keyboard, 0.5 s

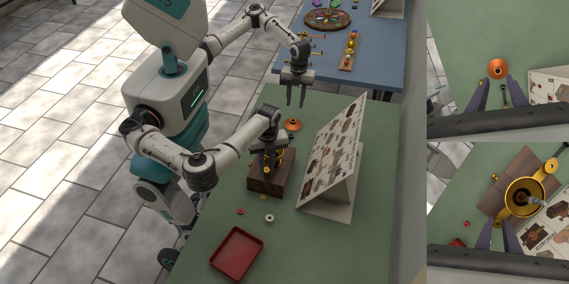R 109 964 808, 0 100 0, 98 0 17, 23. L 269 965 1168, 0 100 0, 93 0 -38, 43. Base. Camera 1093, -6 71 71, 100 8 0

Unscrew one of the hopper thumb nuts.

R> d1 q64 x10
